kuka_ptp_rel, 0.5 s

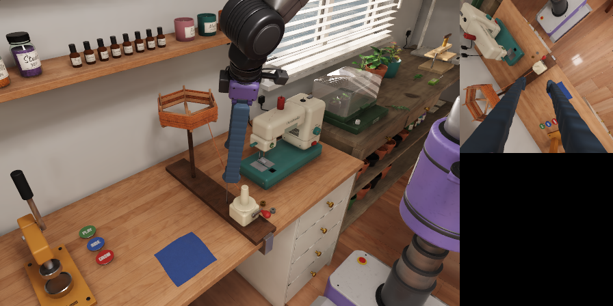R joints -67 37 93 -25 56 36, 445 607 1099, 31 -17 -93, -67 66 -34, 81. Torso joints 273. Camera -84 1088 1616, 61 -55 -57, -67 -74 0

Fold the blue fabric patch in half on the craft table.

PTP_REL {A1 -5.78, A2 6.94, A3 -1.53, A4 -6.61, A5 -6.00, A6 -6.91}
GRIP(88.7)
